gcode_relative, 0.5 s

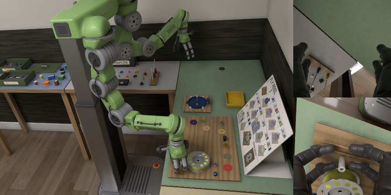R 385 -325 19, 0 0 -100, -37 93 0, 22, tips 18 -19 131, 18 19 130, -18 19 130, -18 -19 131. L 333 485 179, 0 0 -100, 70 -71 0, 126, tips 18 74 147, 18 -74 147, -18 -74 147, -18 74 147. Base. Camera 538 -1178 1041, -24 78 -58, 97 21 -12

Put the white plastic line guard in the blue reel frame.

T1 G91 G1 X0.0 Y0.0 Z0.0 A0.0 B0.0 C0.0 S5.1
T1 M100 (thumb) 0.0 8.9 0.0
T1 M100 (index) 0.0 -9.5 0.1
T1 M100 (middle) 0.0 -8.9 0.1
T1 M100 (ring) 0.0 9.7 -0.1
